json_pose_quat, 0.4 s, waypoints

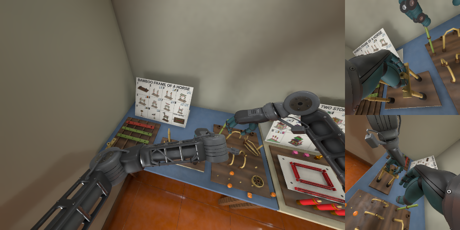R 536 -252 279, 0 -1 -100, 24 97 -1, 36, tips 15 21 124, 24 73 126, 7 72 126, -10 40 66. L 514 -112 184, 2 2 -100, -100 -9 -3, 22, tips 15 -28 125, 24 -65 125, 6 -66 125, -10 -42 59. Base. Camera 237 7 716, 64 6 -76, 9 -100 0
{"right": {"position": [0.536, -0.252, 0.279], "rotation": [0.000, 0.123, 0.992, -0.004], "gripper": 0.036, "thumb": [0.015, 0.021, 0.124], "index": [0.024, 0.073, 0.126], "middle": [0.007, 0.072, 0.126], "ring": [-0.010, 0.040, 0.066]}, "left": {"position": [0.514, -0.112, 0.184], "rotation": [0.015, -0.738, 0.675, -0.003], "gripper": 0.022, "thumb": [0.015, -0.028, 0.125], "index": [0.024, -0.065, 0.125], "middle": [0.006, -0.066, 0.125], "ring": [-0.010, -0.042, 0.059]}, "base": [0.000, 0.000, 0.000]}

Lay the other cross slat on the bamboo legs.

{"right": {"position": [0.537, -0.252, 0.279], "rotation": [-0.001, 0.127, 0.992, -0.001], "middle": [0.006, 0.072, 0.126]}, "left": {"position": [0.514, -0.112, 0.183], "rotation": [0.011, -0.738, 0.675, -0.006], "gripper": 0.031, "thumb": [0.015, -0.023, 0.124], "index": [0.024, -0.070, 0.125], "middle": [0.006, -0.069, 0.125], "ring": [-0.010, -0.040, 0.065]}}
